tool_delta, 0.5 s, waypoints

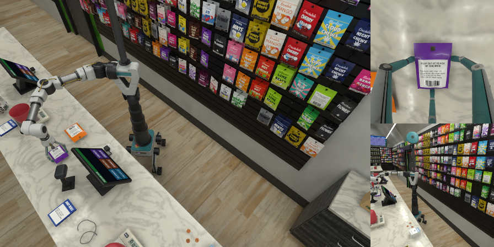R -930 1451 870, -1 100 0, -96 -1 -27, 118, tips 0 -59 203, 54 32 203, -64 37 207. Base. Camera 1470, 1 78 62, 100 -1 0

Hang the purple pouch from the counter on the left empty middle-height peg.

R467441406505510501485t500504500i496495500m500499500 B500500500
